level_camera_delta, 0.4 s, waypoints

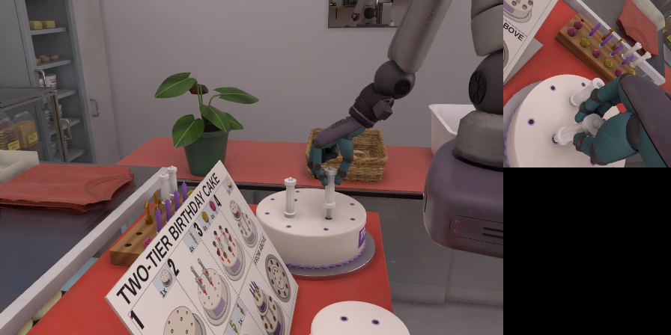R 159 352 877, 0 100 0, -98 0 18, 11, tips 14 33 124, 24 58 125, 6 60 125, -10 43 56, -22 42 51. Base. Camera 539, -1 35 94, 100 2 0

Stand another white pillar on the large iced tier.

R500512500500500500489t501510497i499495498m500494498r500500500l501499500 B500500500
